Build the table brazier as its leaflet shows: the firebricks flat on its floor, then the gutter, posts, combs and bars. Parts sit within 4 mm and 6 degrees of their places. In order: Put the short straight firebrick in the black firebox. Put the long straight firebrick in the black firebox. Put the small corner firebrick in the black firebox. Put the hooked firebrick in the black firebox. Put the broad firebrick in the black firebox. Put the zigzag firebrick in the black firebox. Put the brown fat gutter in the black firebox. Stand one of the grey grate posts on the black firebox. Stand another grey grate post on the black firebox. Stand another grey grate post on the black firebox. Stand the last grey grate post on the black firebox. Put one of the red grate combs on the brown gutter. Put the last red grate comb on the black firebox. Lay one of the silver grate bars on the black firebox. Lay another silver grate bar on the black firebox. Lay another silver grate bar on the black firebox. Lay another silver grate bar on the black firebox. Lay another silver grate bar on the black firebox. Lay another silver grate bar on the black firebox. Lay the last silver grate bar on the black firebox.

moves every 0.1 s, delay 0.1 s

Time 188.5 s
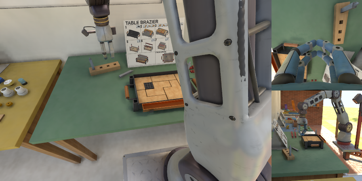C549 R464577381500600500471500596000t518492647i518507646m482506647r482494648e512482306

Rt500444499i500559500m500559500r500441500
Rt500464496i500540497m500542496
Rt500479494i500529493m500526493r500474493
Rt500490497
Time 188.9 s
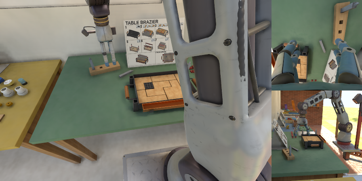C549 R464577381500600500471500596114t518433650i518563650m482565650r482436650e512482306

Rt500494497
Ri500503499
R501501500t501503500i500499500m500499500r500501500
R503503502500499500500t500505501i500495501m500495501r500504501
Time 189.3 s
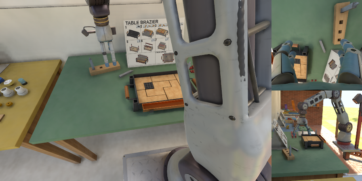C549 R464577381500600500471500596126t518426646i518574646m482574646r482426647e512482306

R506506506500497500500t500510503i500487504m500488504r500512504
R511512510499494501500t500502500i500498500m500498500r500502500
R516517514499491501500t500503499i500498499m500498499r500502499
R521520517499489501500t500505499i500498498m500497498r500503498
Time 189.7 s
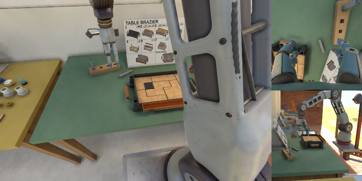C549 R467581384499600499465500594117t518432648i518566648m482567648r482433648e513482308

R522520518499489501500t500509499i500493499m500493499r500507499
R523520518499489501500t500509499i500491499m500491499r500509499
R522520518500489501500t500508499i500490499m500490499r500510499
R520523517500490501500t500506500i500490500m500490500r500510500
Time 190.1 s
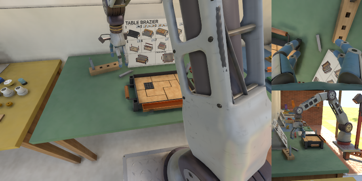C549 R476589391497600498450501587098t518443647i518557647m482558647r482442647e515486315

R518524516500491501500t500505500i500489500m500489500r500511500
R515527514500494501500t500506500i500489500m500489500r500511500
R512530511500496501500t500507500i500489500m500489500r500511500
R509532508t500508500i500489500m500489500r500511500
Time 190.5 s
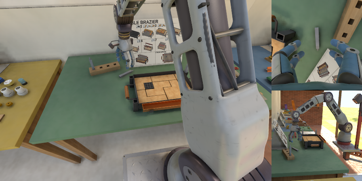C549 R483600398496600497441500581078t518451646i518544647m482545647r482455647e517491322

R507530505500499500500t500508500i500488500m500488500r500512500
R504523503t500508500i500488500m500488500r500512500
R502516502t500508500i500494500m500490500r500510500
R501507501t500509500i500495500m500495500r500505500
